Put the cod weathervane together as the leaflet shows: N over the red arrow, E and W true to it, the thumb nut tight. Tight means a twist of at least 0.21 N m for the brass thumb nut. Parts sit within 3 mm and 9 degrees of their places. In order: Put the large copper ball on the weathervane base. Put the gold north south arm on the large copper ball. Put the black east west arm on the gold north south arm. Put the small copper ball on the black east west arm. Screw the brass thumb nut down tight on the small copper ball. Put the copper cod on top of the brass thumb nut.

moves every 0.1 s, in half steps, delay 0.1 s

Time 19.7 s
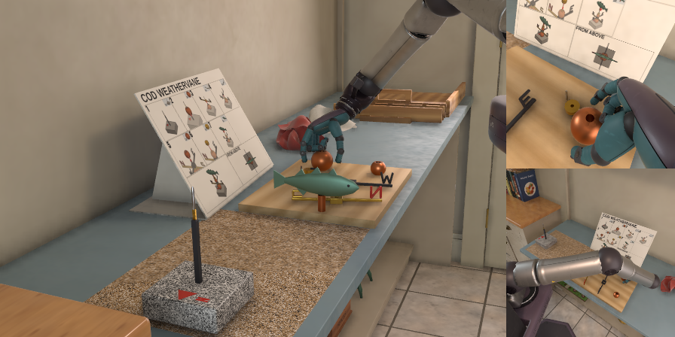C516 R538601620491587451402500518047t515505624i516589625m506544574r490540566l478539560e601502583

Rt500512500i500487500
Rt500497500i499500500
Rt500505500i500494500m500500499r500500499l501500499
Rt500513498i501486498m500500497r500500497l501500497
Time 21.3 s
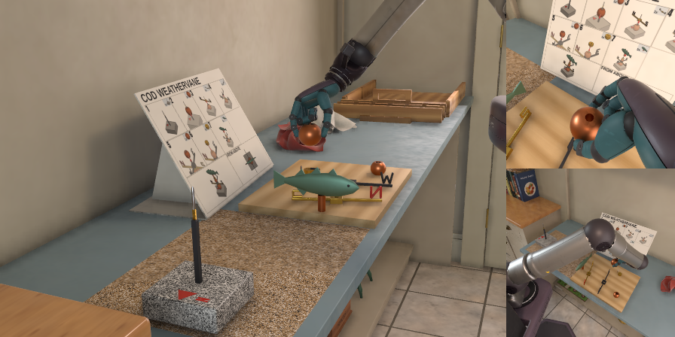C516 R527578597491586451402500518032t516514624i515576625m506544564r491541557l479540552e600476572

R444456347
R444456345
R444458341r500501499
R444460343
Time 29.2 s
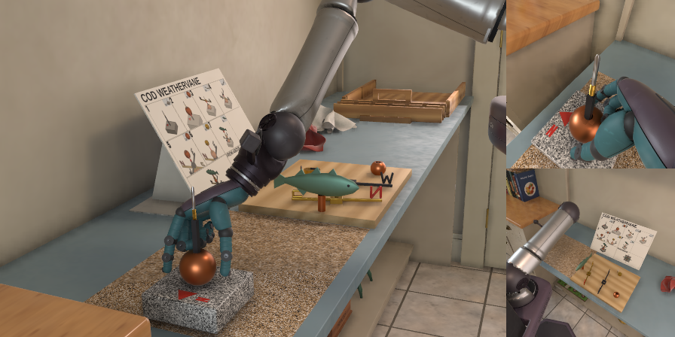C516 R475596458491586451402500518058t515498625i515598626m506544569r490542560l478542553e547492533

Rm500500503r500500502
Rm500500502r500500502l500500502
hold
R504490506r500500502
R505472514l500499501e511480507
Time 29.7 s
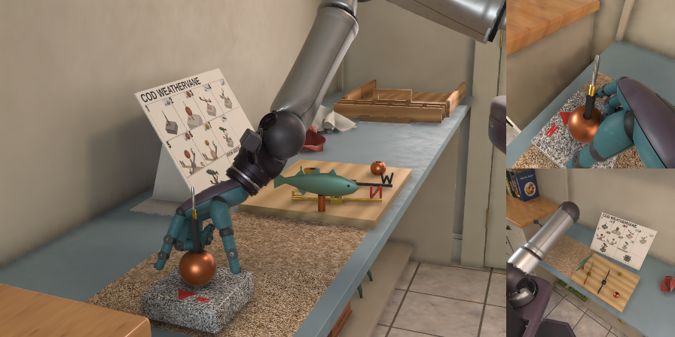C516 R475596459491586451402500518071t515488623i515605624m506543574r490541564l478541558e547492533

R510448533500498500500
R520422557500496500500r500499501
R536414584502488500500t500511501i500489501r500499501l501499501
R549416609502476500500
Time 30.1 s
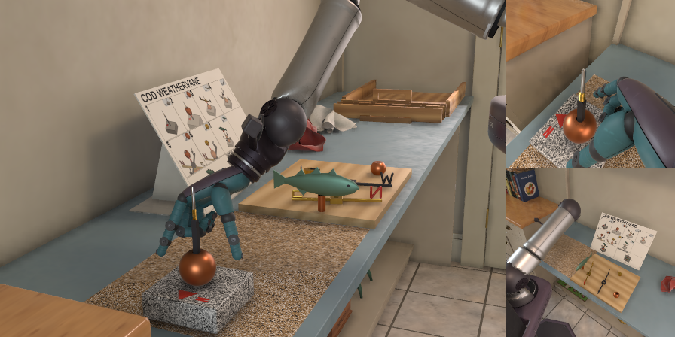C516 R476589462491586451402500518072t515488623i515606624m506543575r490541565l478540559e551486535

R561432628504462500500t500513501i500487501
R569450640504450500500t500509497i499487490
R578468643506440500500t500511490i500486485
R582482645506434500500t501513483i501488483
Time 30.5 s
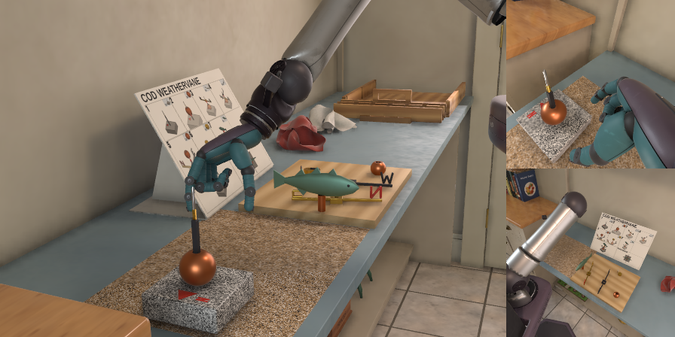C516 R484578481499587451400499501049t515502624i515589624m506543575r490540566l479539560e565473545

R584488645506428500500t501510485i502491490e568498564
R584492647506424502500t501510490i501497496e556506554
R586492649506422502500t500504496i501496499e545514549
R588494651506420502500t500503499i500498500
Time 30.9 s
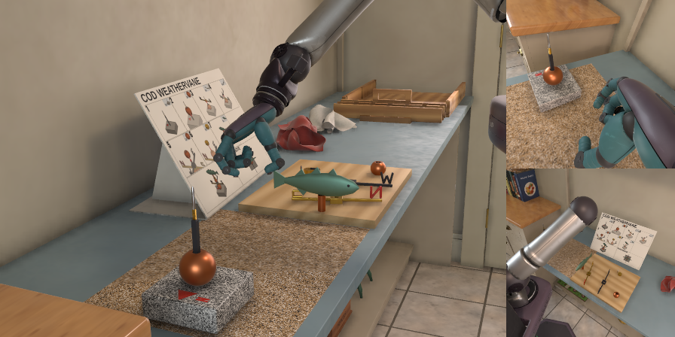C516 R498575504515589457406500465028t516516607i517575607m506543575r490540566l479539560e577472556

R590494652506420502500i500498500m500500499
R592494650506422504500t500505499i500495499m500500497r500500498l500501498
R592494648504424504500t500501500i500498500m500500499r499500500l500500499
R590500648504428504500t501505499i501495499m500500498r500500498l500500498
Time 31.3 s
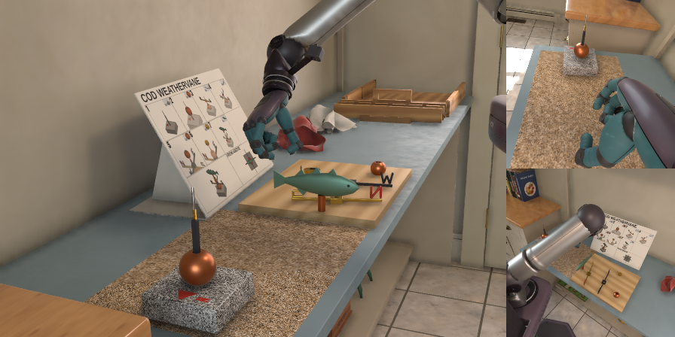C516 R512574528529591471429500429023t516520606i517572607m506544574r490540566l479539559e583475563

R586514643502434504500t500499501i499503501m500500502r500500501l500500501
R583534635502440504500
R574558615502450502500
R558578588502460502500t500499500i500501500
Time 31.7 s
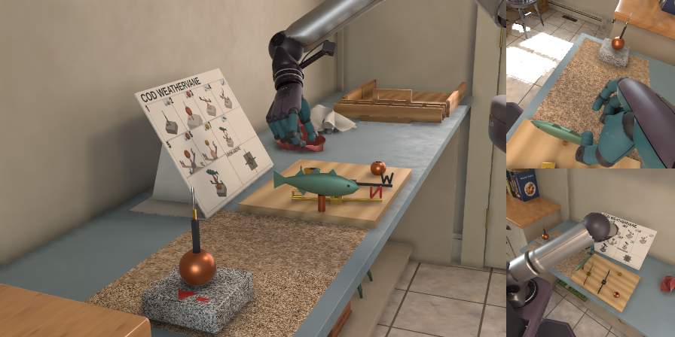C516 R526576552535592484459500409021t516522606i517572608m506543574r490540565l479539559e587481569

R538586560502474500500
R522584533
R511566513
R506540504
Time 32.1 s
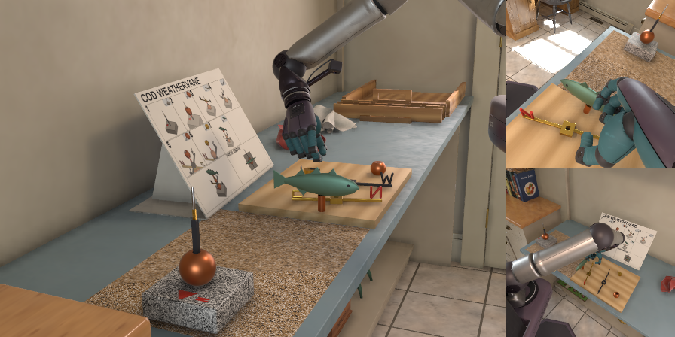C516 R533588564536593491476500403023t516521606i517573608m506543575r490540566l479539559e585490573

R502518500
hold
R502500498500498500500
hold
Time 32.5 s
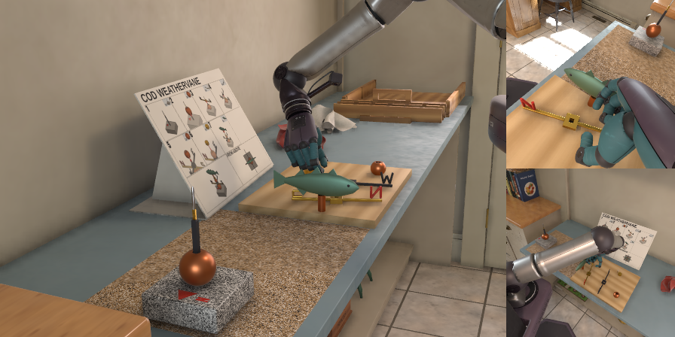C516 R534593565537593491477500403023t516521606i517573608m506543575r490540566l479539559e584494574

hold
R519514489500498502500
R535534480500496502500
R544556473500494502500
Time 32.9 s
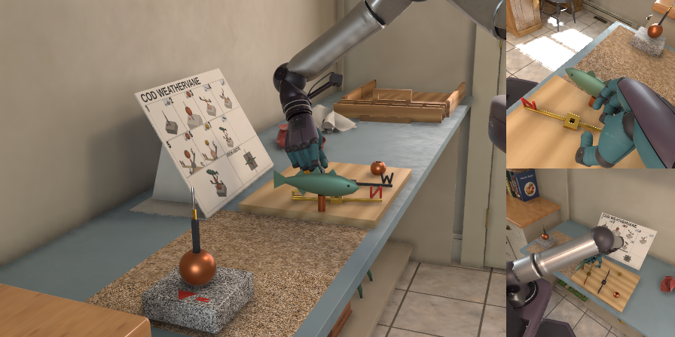C516 R535594564537593492478500403023t516521606i517573608m506543575r490540566l479539559e584494574

R540568473500494500500
R529566478
R515556485500498500500
R507534491
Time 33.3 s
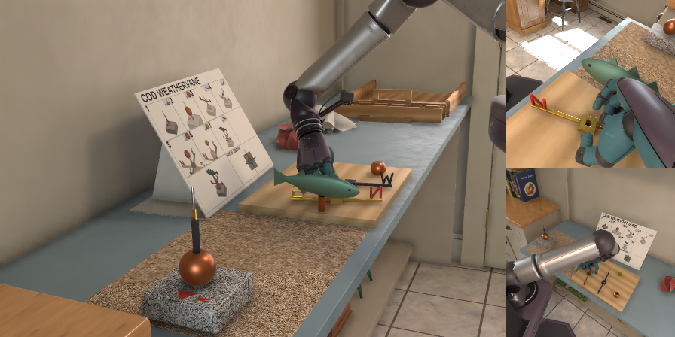C516 R540605561537593493480500402023t516521606i517573608m506543575r490540566l479539559e585497575

R504518496
hold
hold
hold
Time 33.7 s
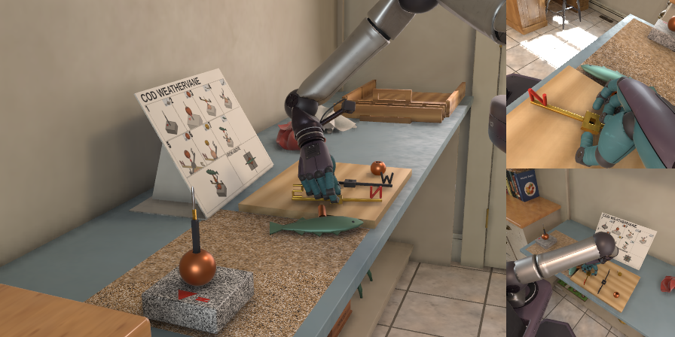C516 R541608560537593493481500402023t516521606i517573608m506543575r490540566l479539559e584500576

hold
hold
R502498496
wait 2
R502498496
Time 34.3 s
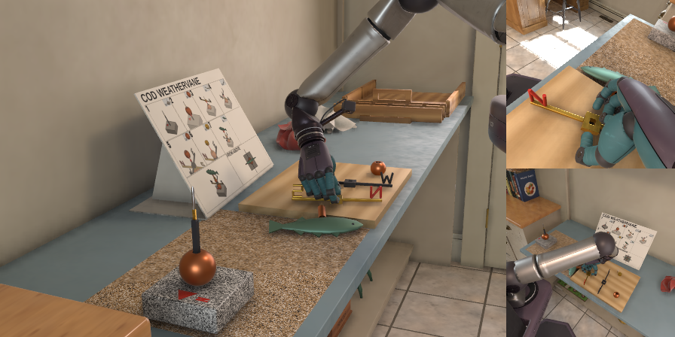C516 R541608560537593493481500402023t516521606i517573608m506543575r490540566l479539559e584500576

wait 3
R500502500500494500500t501506500i501494500
R498504500500490500500t501507500i500498500
Rt500504499i500496499m500500498r500500499l500500499
Rt500507500i500495500m500500499r500500501l501500500
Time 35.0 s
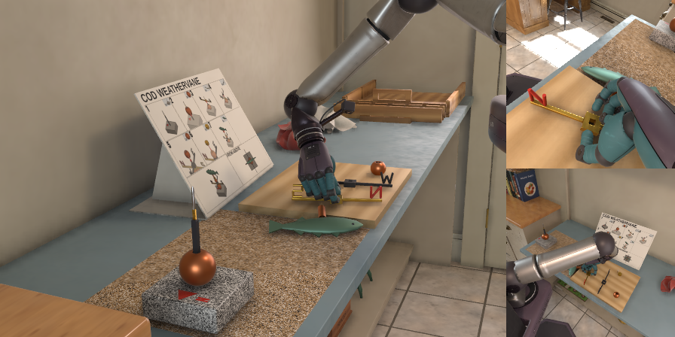C516 R541608560537593493483500401017t517525607i517569608m506543575r490540566l479539559e583500575

Rt500496500i501495500
Rt500495500i501496500m500500501r500500501l500500501
Rt500498499i500499499
R502496498t500506498i500495498m500500498r500500497l500500498
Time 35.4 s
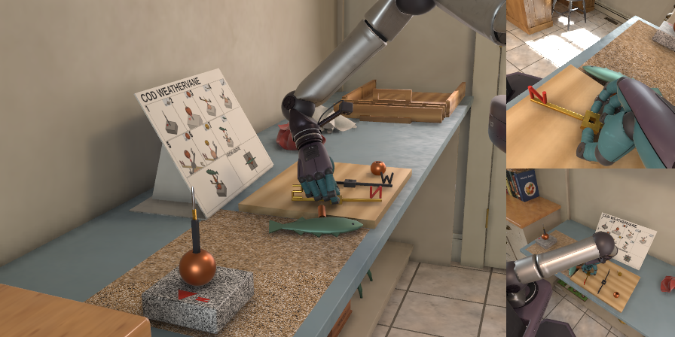C516 R540609560537593494485500401015t517525606i518566608m506543574r490540566l479539559e583501575

R500478498t501511497i501492496m500500497
R498452494t501510497i502492496m500500497r500500497
R491422481500502500500t501510497i502491496m500500497r500500497l501501497
R480398463500508500500m500500497r500500497
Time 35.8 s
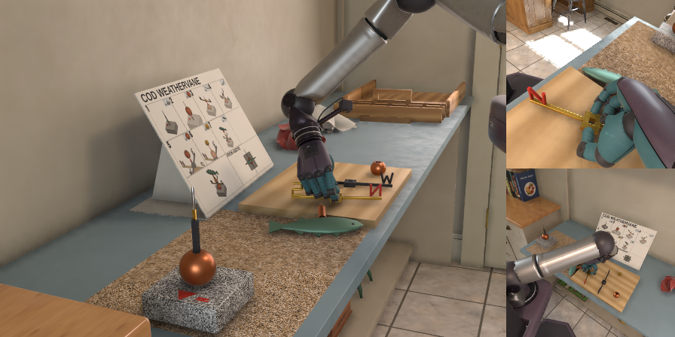C516 R540606560537593494485500401012t517527606i518564607m506543571r490540564l479539558e583499575

R462388436500522500500i501490496m500500497r500500497
R444390411500538500500m500500497r500500497l500500498
R433402392500556500500m500500497l500500498
R426414383500568500500m500500497r500500497l500500498
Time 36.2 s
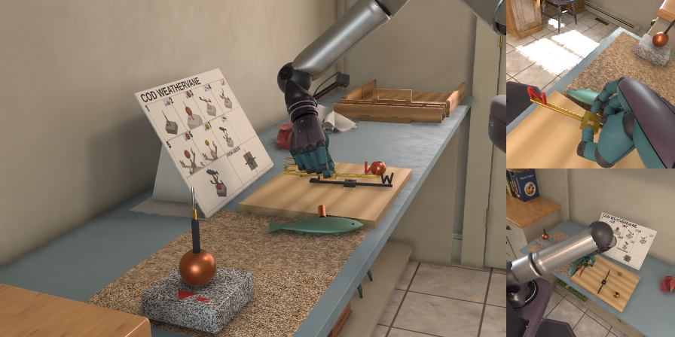C516 R535590552536593491476500403012t517528607i518564607m506543568r490540560l479540555e585487571

R422424375500578500500
R417430371498584500500m500501497r500501498l500501498
R417434367498590500500
R419438369498594502500
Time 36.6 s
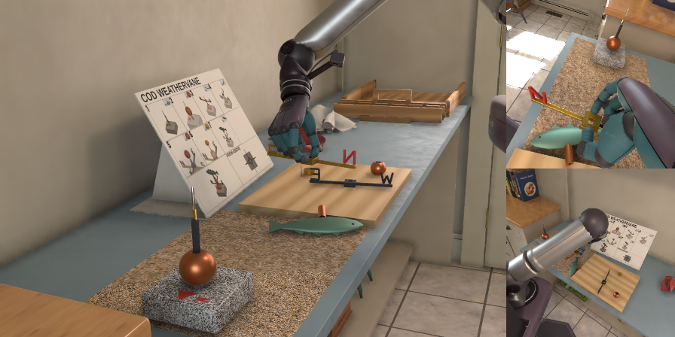C516 R522578532530593478441501419012t518528607i518564608m506544565r491540558l479541553e587474565

R421438371500596502500m500501499r499501499l500501499
R422438373500596502500
R420440375500594500500
R422442377500590500500r500502499
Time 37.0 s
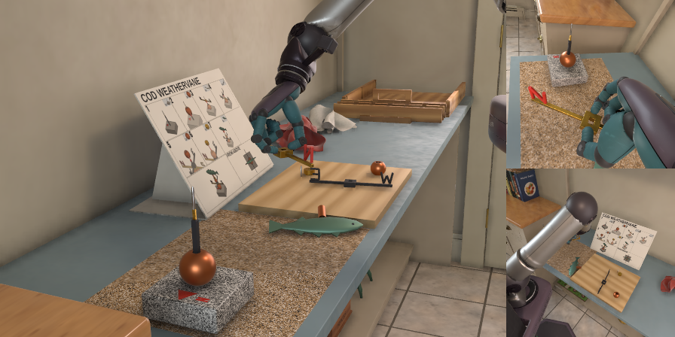C516 R508568511516593466409500459012t518528607i518564608m506545563r490542556l478542551e588462554

R431448392500576502500
R444454409502562502500
R453460425502550502500
R459464431500542502500
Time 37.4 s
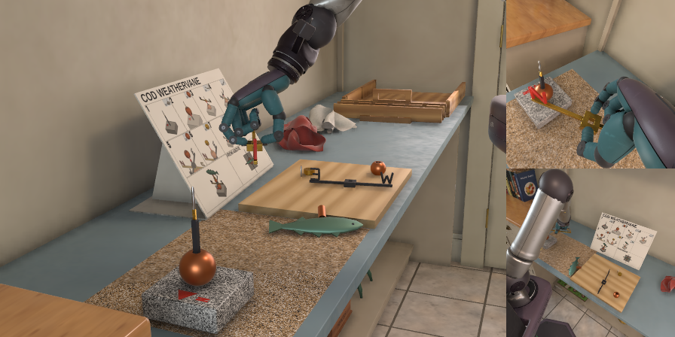C516 R496560492501593463400501501012t518528607i518564608m506545562r490543556l478542551e583450533

R460468433500536502500
R462474436500534502500
R462480436500530502500e494494346
R462486436502530502500e498506346
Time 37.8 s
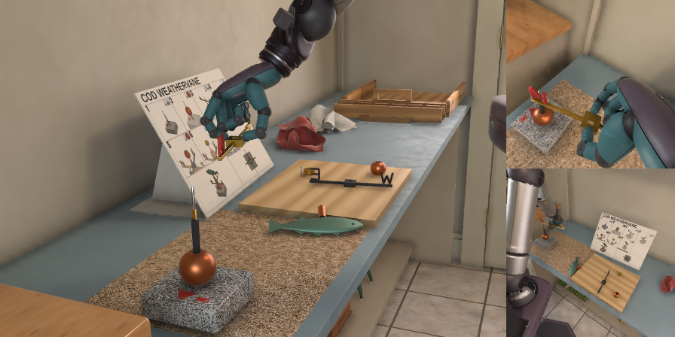C516 R489556482492593463403501523012t518528607i518564608m506545562r490543556l478542551e581445509

R457498429502528502500e492522342
R453514423502526502500e485540335
R455526427500520502500
R464536440
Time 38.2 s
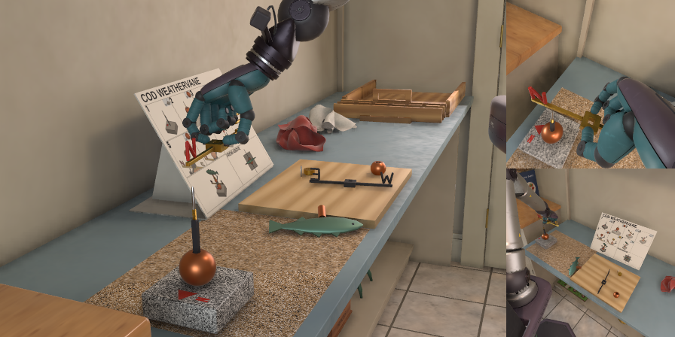C516 R482555471487593465407501538012t518528607i518564608m506545562r490543556l478542551e579447485

R480532465
R491520485
hold
hold
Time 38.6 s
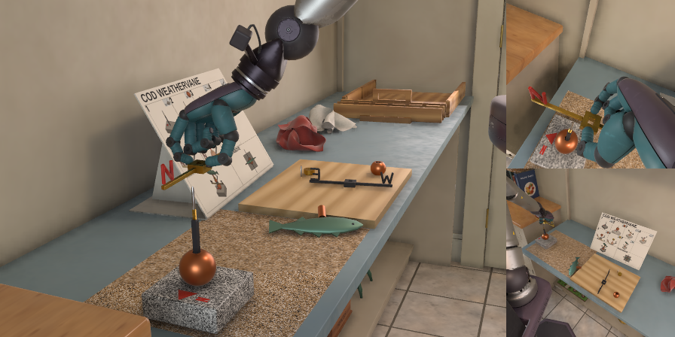C516 R477560463484593466409500542012t518528607i518564608m506545562r490543556l478542551e576453473

hold
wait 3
R502498506
hold
Rt500510495i502490496
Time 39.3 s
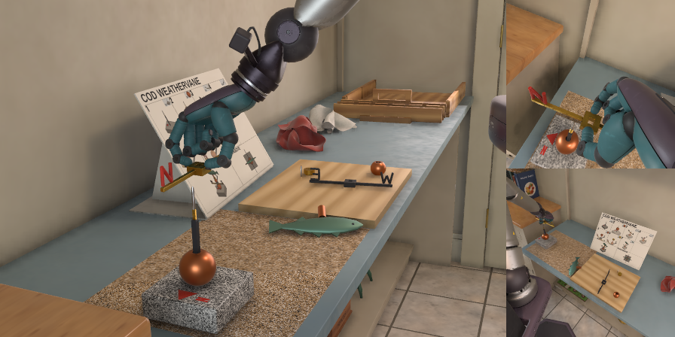C516 R477561463484593466409500542012t518528607i518564608m506545562r490543556l478542551e575453473

hold
hold
R495504488496498504500
R490508475492496507500
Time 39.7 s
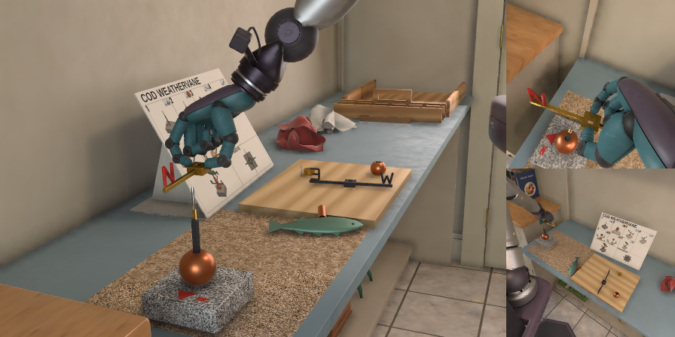C516 R477561463484593466409500542012t517528607i518565608m506545562r490543556l478542551e575453473

R488512469490494507500
R490512475490496507500
R495514484
R498514494
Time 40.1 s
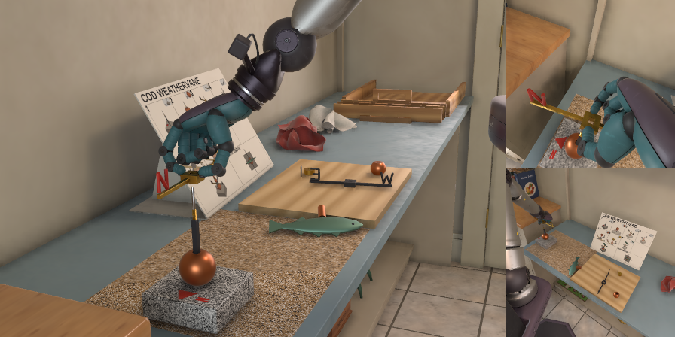C516 R475563458482591462408499540012t517528607i518565608m506545562r490543556l478542551e572454477

R500516498
R502520502
R502524502
R502530504
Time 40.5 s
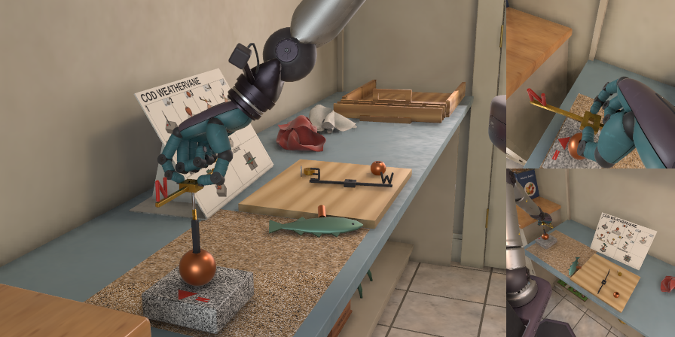C516 R474566458481590461408498540012t517528607i518565608m506545562r490543556l478542551e569455479

R502536504
R500540504
R500542504
R500542502
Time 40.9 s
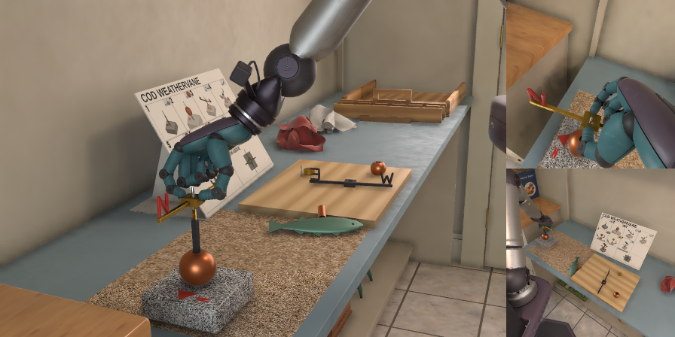C516 R474572458481590461408498540012t517528607i518565608m506545562r490543556l478542551e566458480

R502536502
R500538502
R502520502
hold
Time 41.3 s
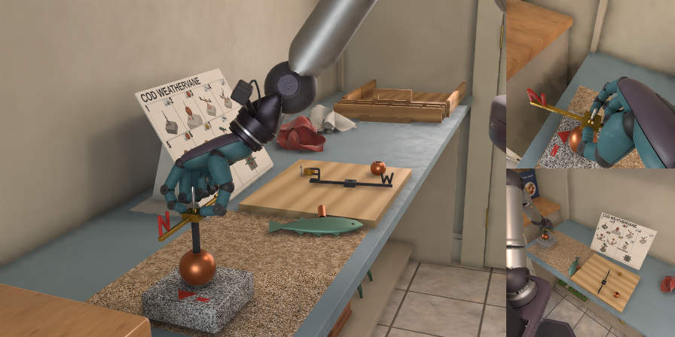C516 R474577458481590461408498540012t518528607i518565608m506545562r490543556l478542551e562461482

hold
hold
hold
hold
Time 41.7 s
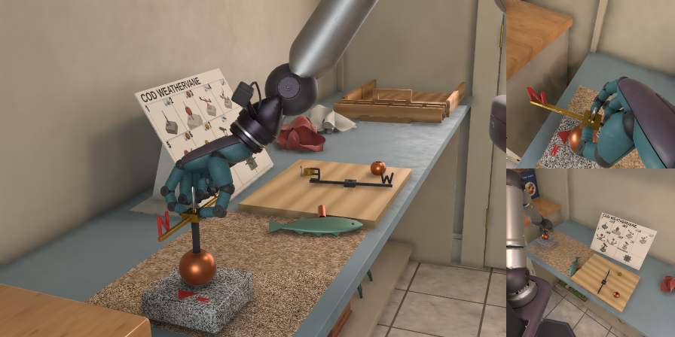C516 R474578458481590461408498540012t518528606i518565608m506545562r490543556l478542551e561462482

R502498502
R504492502
R504488502
R506488500
R506490500
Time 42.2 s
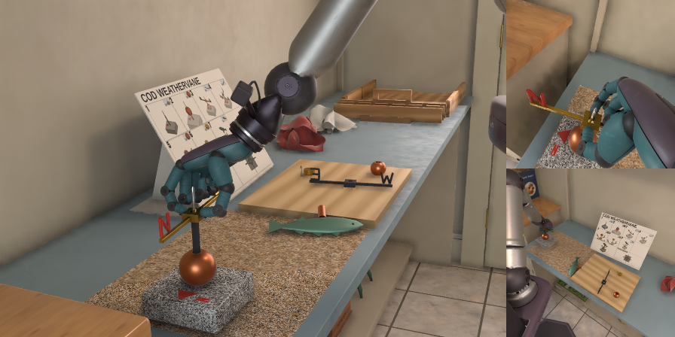C516 R474577458481590461408498540012t517528607i518565608m506545562r490543556l478542551e562462481

R504498500
R502508500
R502516500
R502514500
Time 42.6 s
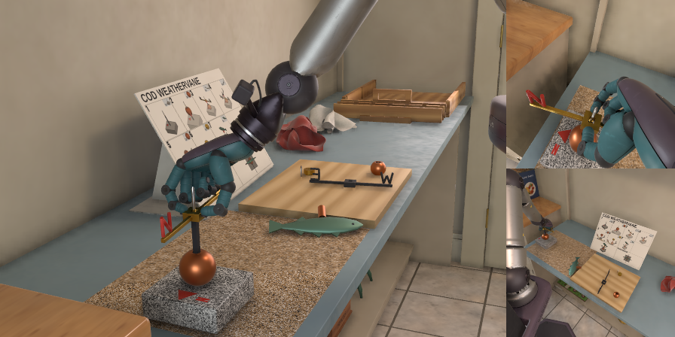C516 R475577457481590461408498540012t517528606i518565608m506545562r490543556l478542551e562461481

hold
hold
hold
R502516502
R504534502
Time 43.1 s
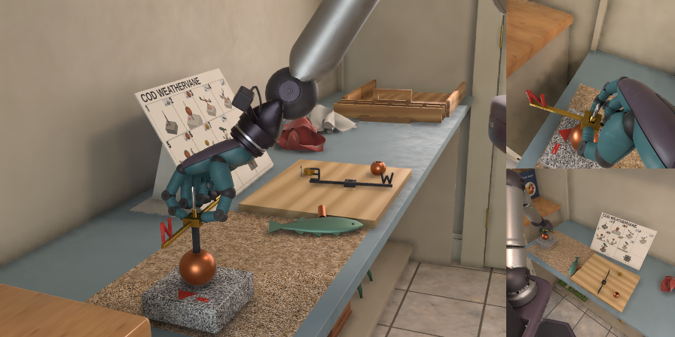C516 R475579457481590461408498540012t517528606i518565608m506545562r490543556l478542551e561462481

R504550502
R504554504
R504546504
R502534504t500507497i501492496
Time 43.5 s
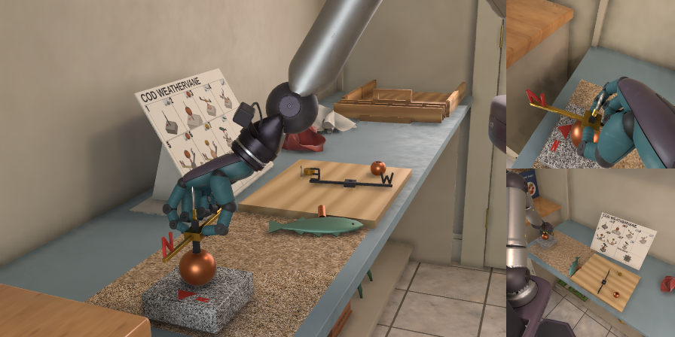C516 R475585457481590461408498540012t517528606i518565608m506545562r490543556l478542551e557466482

R502520504t500502499i500497499
R502510504t500499500i500501500
Rt500496501i500503500
R500498504t499494500i500505500
